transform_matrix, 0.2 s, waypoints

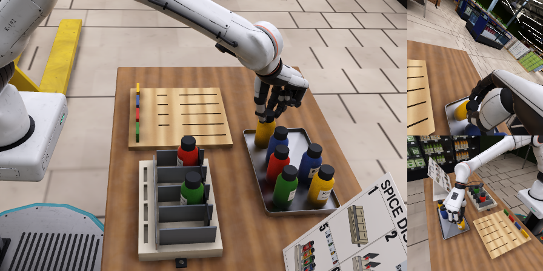R 761 69 957, 0 0 -100, 70 71 0, 25, tips 21 42 176, 34 88 178, 8 88 177, -14 58 83, -30 58 75. Base. Camera 534 -839 1644, 5 76 -65, 100 -1 6
matrix: -0.715 0.699 -0.001 0.761 0.699 0.715 -0.005 0.069 -0.002 -0.004 -1.000 0.957; gripper: 0.025; thumb: 0.021 0.042 0.176; index: 0.034 0.088 0.178; middle: 0.008 0.088 0.177; ring: -0.014 0.058 0.083; little: -0.030 0.058 0.075
base: 0.000 0.000 0.000

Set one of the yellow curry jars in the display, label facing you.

matrix: -0.709 0.706 -0.002 0.761 0.706 0.709 -0.005 0.068 -0.002 -0.005 -1.000 0.971; gripper: 0.011; thumb: 0.023 0.068 0.168; index: 0.032 0.075 0.173; middle: 0.008 0.076 0.172; ring: -0.014 0.059 0.080; little: -0.030 0.059 0.072
